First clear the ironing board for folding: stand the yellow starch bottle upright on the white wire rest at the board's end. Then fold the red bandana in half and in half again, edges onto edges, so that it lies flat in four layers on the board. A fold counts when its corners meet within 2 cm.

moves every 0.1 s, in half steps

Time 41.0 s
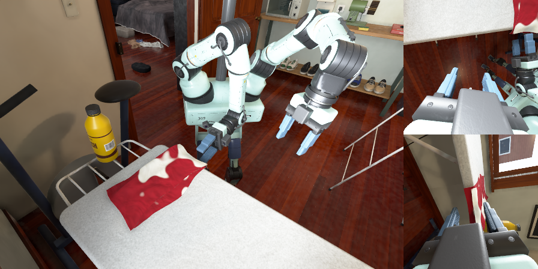C538 R500632385440525424484403481058e522544427 L559594359482598500446491584060e586538432

R465510457
R473506466
R482502478500500500476
R495492491
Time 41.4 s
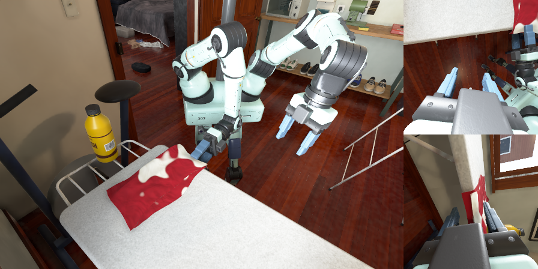C538 R495633379440525424484403481052e519545424 L559594359482598500446490584060e586538432

R500484500500500500463
R503480505
R507486511503500500492
R505486507500500500492
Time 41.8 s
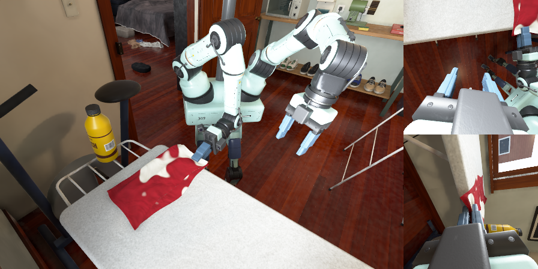C538 R495631379440525424485403481010e518543426 L559594359482598500446490584060e586538432

R505490504500500500495
R502496501500500500495
R502498501500500500495
hold
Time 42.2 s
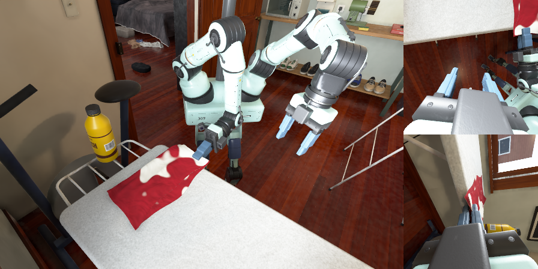C538 R496630379440525424485403481009e518541426 L559594359482598500446490584060e586538432

hold
R498490499505500497500
R497480498511500493500
R495460493520502485500
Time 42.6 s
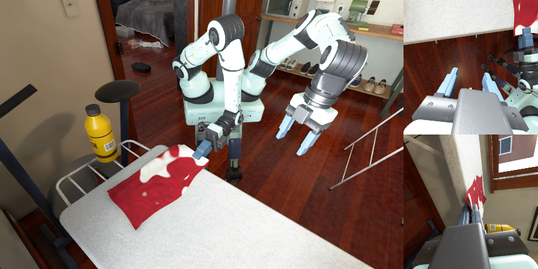C538 R496628379440527425483404479009e516539427 L559594359482598500446490584060e586538432

R492444491527502478500 L500500500
R485430486534504473500
R480424480538502471500
R474426472539502470500
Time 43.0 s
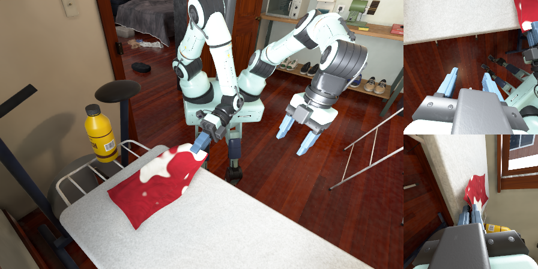C538 R494619377443546432471411464009e499525435 L559594359482598500446490584060e586538432

R471428462539502467500
R464436454539502467500
R459442448539500467500
R455450444539500467500
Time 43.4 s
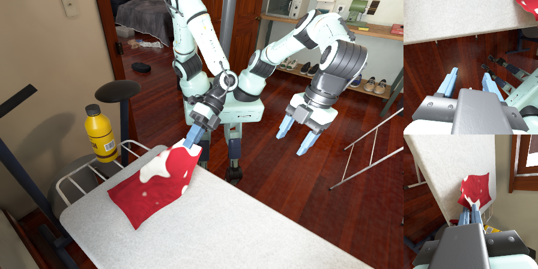C538 R489609371452568445456427448007e481517445 L559594359482598500446490584060e586538432

R453458440539500467500
R451466436539500467500
R449476435539500467500
R449484435539500467500
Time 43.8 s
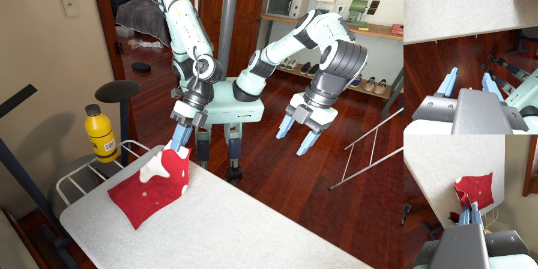C538 R481603362466586462444449435007e474518445 L559594359482598500446491584060e586538432

R449494435539500467500
R449502435537500466500
R451510436538500464500
R451518436537500466500
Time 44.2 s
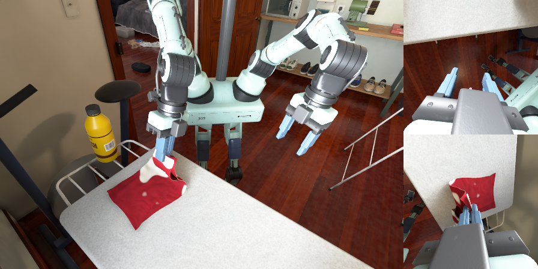C538 R472602352482597481436474428007e471526434 L559594359482598500446491584060e586538432

R451526436533500467500
R451536436525500474500
R450544438518500481500
R453554443
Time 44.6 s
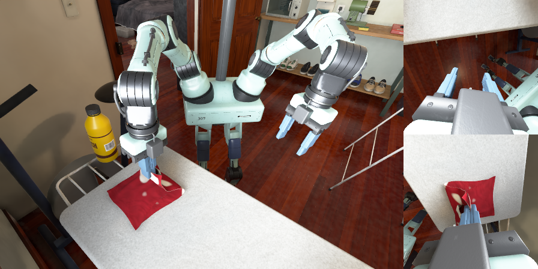C538 R465607342498600497434496425003e469544418 L559594359482598500446491584060e586538432

R457560448502502497500
R463564456499502502490
R471564465496502505500
R477562472
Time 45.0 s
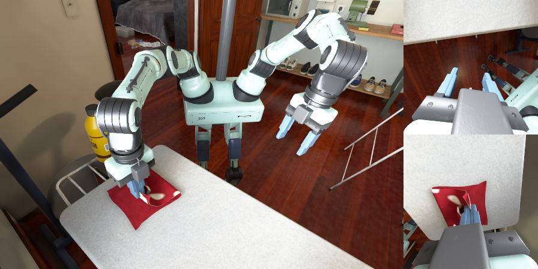C538 R458617335499600499433498426003e469560410 L559594359482598500446491584060e586538432

R482558478495500503500
R485546483495500503500
R489534489
R495520493
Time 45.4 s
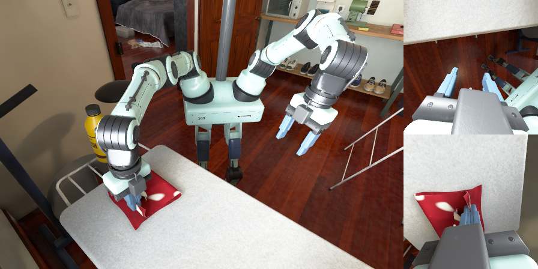C538 R456625332497600496433495426003e468566408 L559594359482598500446491584060e586538432

hold
hold
hold
hold
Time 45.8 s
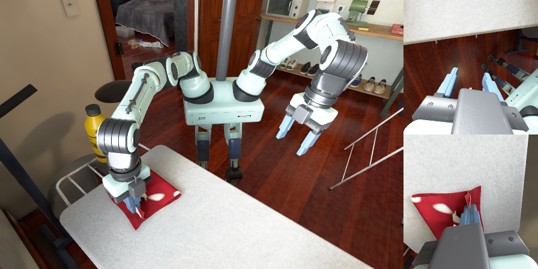C538 R456626331497600496433495426003e468566408 L559594359482598500446490584060e586538432

R506500499
R508500499500500500513
R508500499
hold
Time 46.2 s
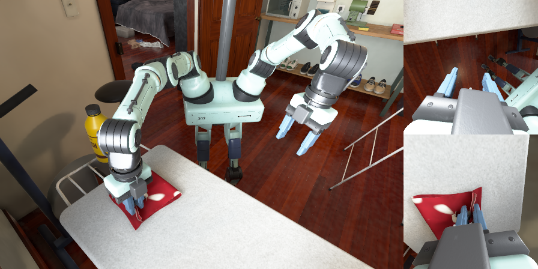C538 R456626331497600496433495426016e469566408 L559594359482598500446490584060e586538432

hold
hold
R493500492498500503500
R488500483492502507500
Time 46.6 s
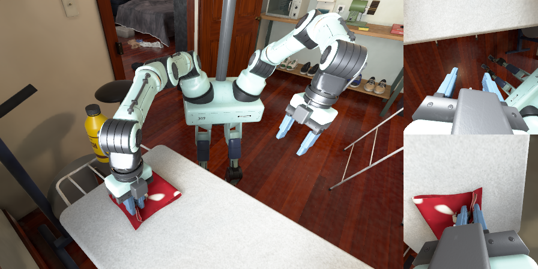C538 R457626331496600496433494426016e469566408 L559594359482598500446490584060e586538432

R478498470487502513500
R471492462482502516500
R471474462481500518500
R477452472482500516500
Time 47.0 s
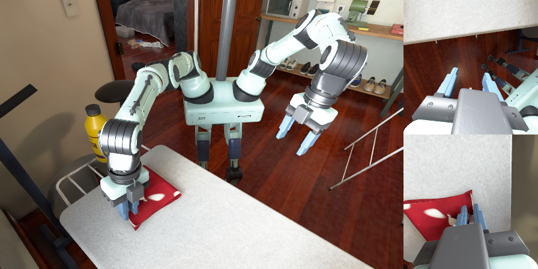C538 R453625326489599488433484427016e470567407 L559594359482598500446490584060e586538432

R495430493491500508500
R517422521501500498495
R539430548510500490500
R553448569515500487496
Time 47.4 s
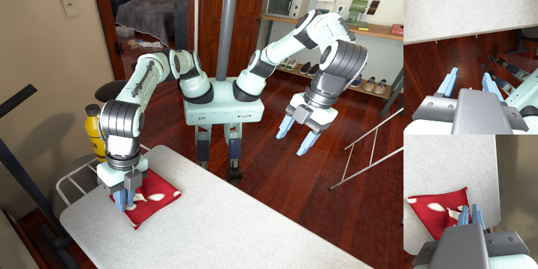C538 R453614327487598486434481428011e470559410 L559594359482598500446490584060e586538432

R567472583517500485500
R571490591515500487495
R566500582513500490500
R551504568509500492500
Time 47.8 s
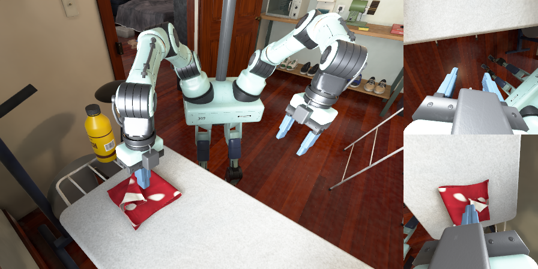C538 R464611340494600493433491427000e470544418 L559594359482598500446490584060e586538432

R532504543507500495500
hold
hold
hold
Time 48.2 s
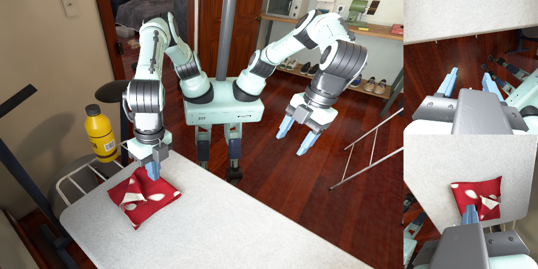C538 R468611345496600496432494427000e469539421 L559594359482598500446490584060e586538432

hold
R498504499501506498500
R496510499502514497500
R494518498502528497500
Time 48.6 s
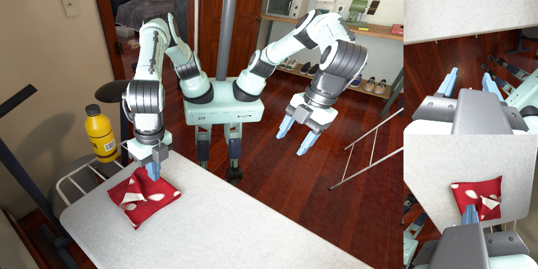C538 R468612345496600496432495427000e469540421 L559594359482598500446491584060e586538432

R491526498504538495500
R492530497504544495500
R492534497504546495500
R492538497504540495500
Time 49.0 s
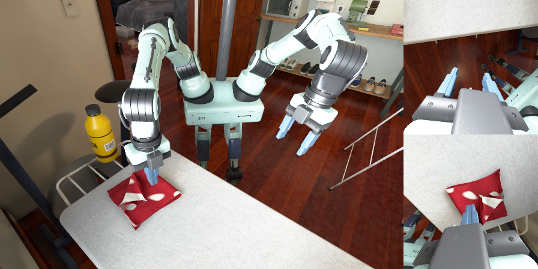C538 R467615345498600499419498442000e469543419 L559594359482598500446491584060e586538432

R493544499502532497500
R494550498
R496550499500510497500
R493540499
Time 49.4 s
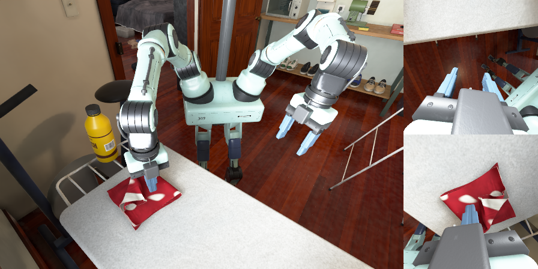C538 R466623345500600500410500457000e469546417 L559594359482598500446491584060e586538432

R489528501
R480512500
R470506499
R460502499
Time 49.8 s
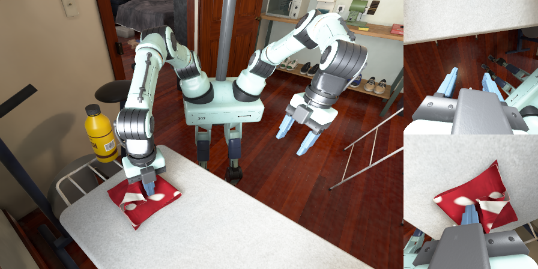C538 R463627345501600500410501457000e468547416 L559594359482598500446490584060e586538432

R454500500
R453498501
R453496501
R453496501
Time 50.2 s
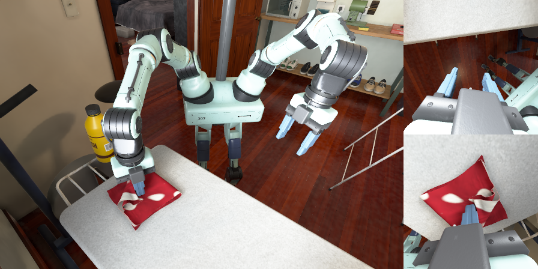C538 R456626345501600500410501457000e465549417 L559594359482598500446490584060e586538432

R456496501
R460496502
R469496501
hold
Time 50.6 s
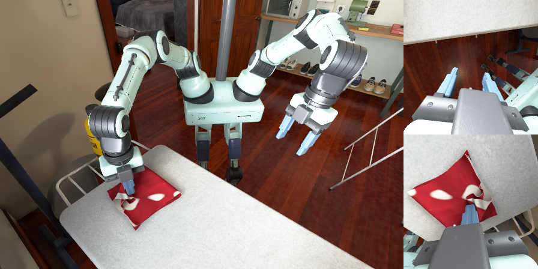C538 R450626345501600500410501457000e462550417 L559594359482598500446490584060e586538432

R490500500
hold
hold
hold
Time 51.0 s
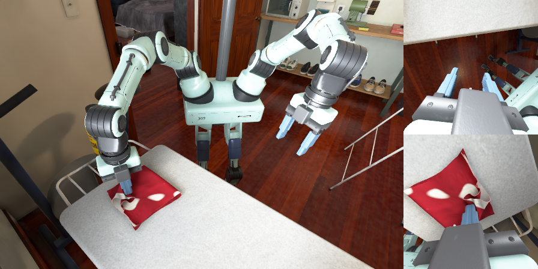C538 R448626345501600500410501457000e461550417 L559594359482598500446490584060e586538432

R493500499
R488500499
R478500496
R471500495500500503500
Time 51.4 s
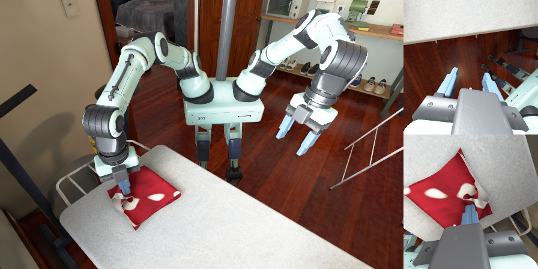C538 R447626345501600500410501457000e461551416 L559594359482598500446490584060e586538432

R465500493
R462500493
R462498493
R462498493
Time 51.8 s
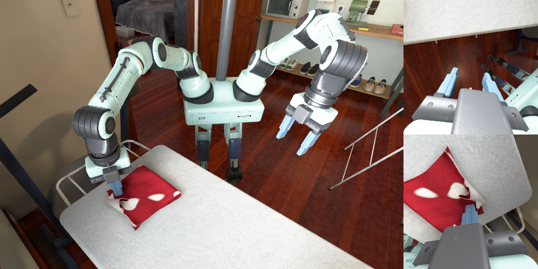C538 R441626344500600500410500457000e459554415 L559594359482598500446490584060e586538432

R462498493
R462500493
R469500494
R474498495
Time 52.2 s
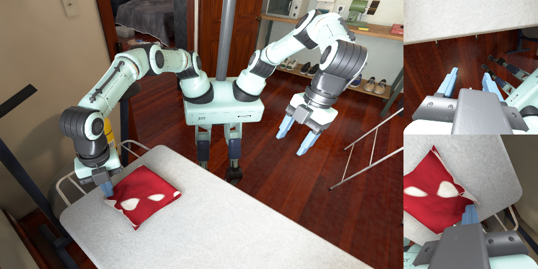C538 R436625343500600500410500457000e457559414 L559594359482598500446491584060e586538432

hold
hold
hold
hold
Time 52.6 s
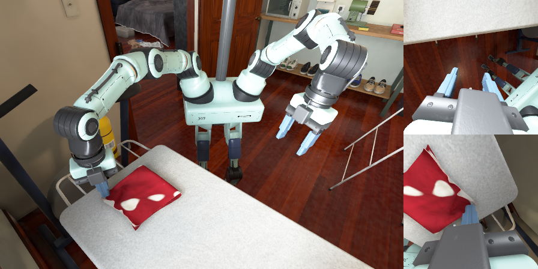C538 R434625342500600500410500457000e457561414 L559594359482598500446491584060e586538432

R500492500
R502480501
R510462500
R522450497
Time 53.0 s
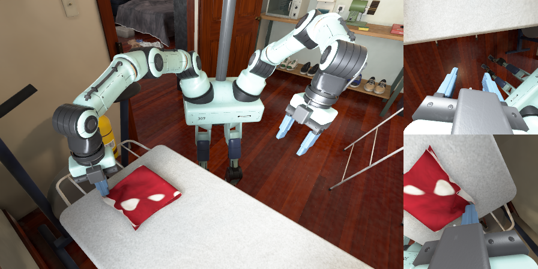C538 R434623343500600500410500457000e457560414 L559594359482598500446490584060e586538432

R542444495
R557444492
R560452491
R553464491
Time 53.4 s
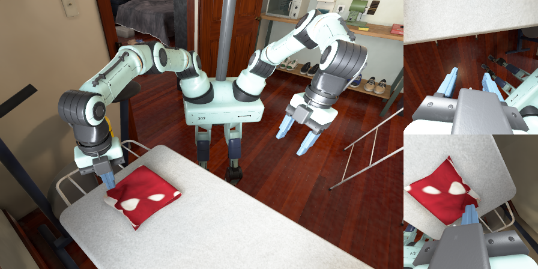C538 R441614341500600500410500457000e461556414 L559594359482598500446490584060e586538432

R535476494
hold
hold
hold
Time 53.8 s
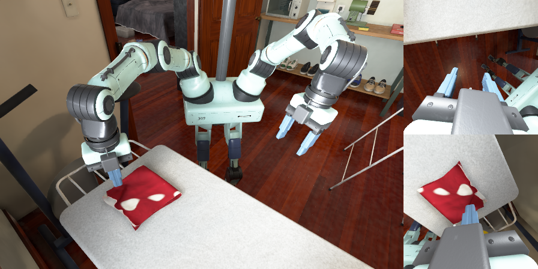C538 R446612341499600500410500457000e463555413 L559594359482598500446490584060e586538432

R500500500
hold
R497502500498498499500
R491508498497492500500
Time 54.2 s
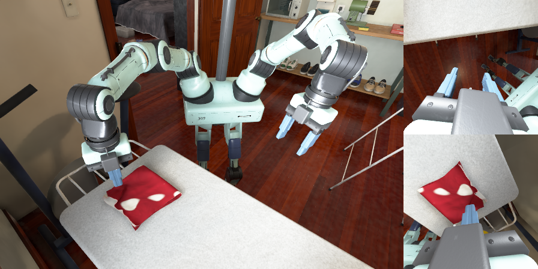C538 R446612341500600500410500457000e463555414 L559594359482598500446490584060e586538432

R482514496499484502500
R471526492496472505500
R460536489496464505500
R453542489495460506500
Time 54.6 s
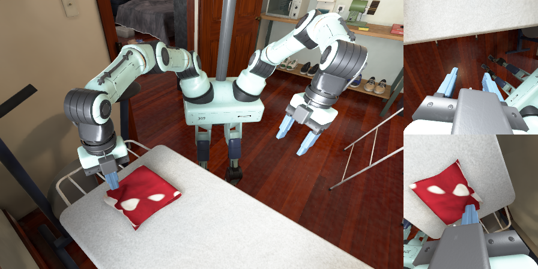C538 R443614340498600499414498449000e461557413 L559594359482598500446490584060e586538432

R456546491495462506500
R467548497496472505500
R478548503
R487546507499492502500
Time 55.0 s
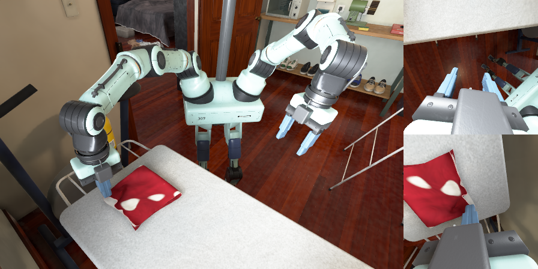C538 R436622339496600496426494433000e459559413 L559594359482598500446490584060e586538432

R491542511
R496534512
R498524509
R501508506
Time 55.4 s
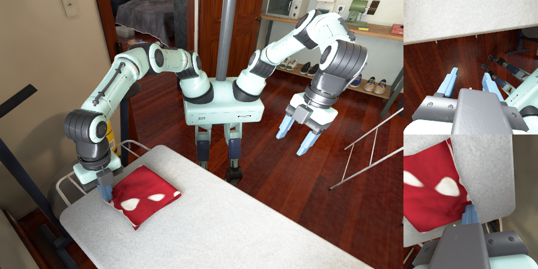C538 R435628341496600496427494432000e457558415 L559594359482598500446491584060e586538432

R500490503
R503468502
R508450506501500498500
R526444523502500497500
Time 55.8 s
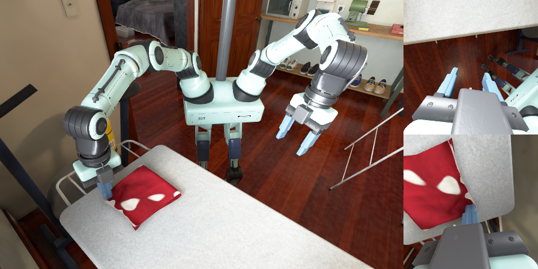C538 R435625341496600496427494432000e457556415 L559594359482598500446490584060e586538432

R544450542504500495500
R562458561505500494500
R570468573505500494500
R567476570507500495500
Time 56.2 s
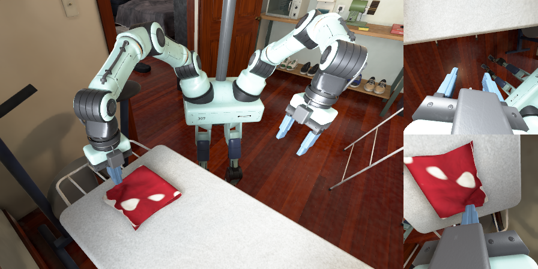C538 R443617349498600498427497432000e459543422 L559594359482598500446490584060e586538432

R557484557
R536490536502500497500
hold
R505498507501500498500
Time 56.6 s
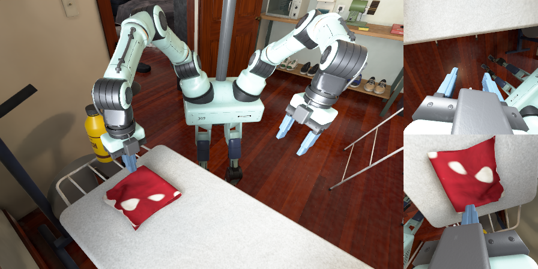C538 R450615356500600499427499432000e460536428 L559594359482598500446490584060e586538432

hold
hold
hold
R500510500
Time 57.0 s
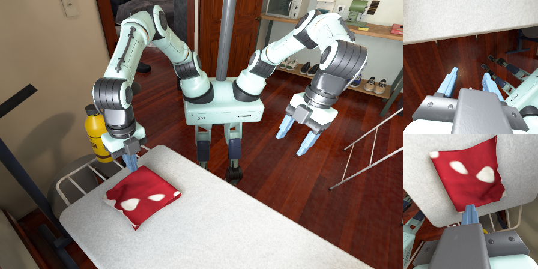C538 R451615356500600500427500432000e460536428 L559594359482598500446490584060e586538432

R499522502
R499540502500502500500
R496552502
R496556502
